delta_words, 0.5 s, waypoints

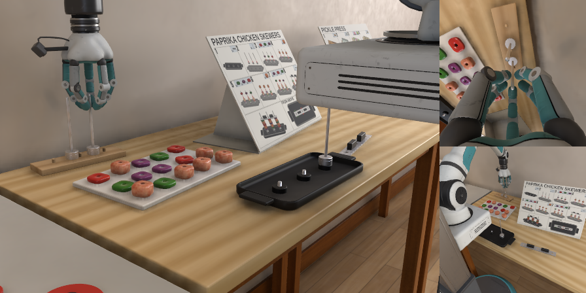R -281 202 1012, 0 100 0, 35 0 93, 21, tips 0 -18 147, 18 -6 147, 11 15 146, -11 15 146, -17 -6 146. Base. Camera 334, 0 29 96, 100 0 0

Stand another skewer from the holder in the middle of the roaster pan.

R down 31 tipaway 0 close 2t500500500i499500500m499499500r501499500l500500500 B500500500
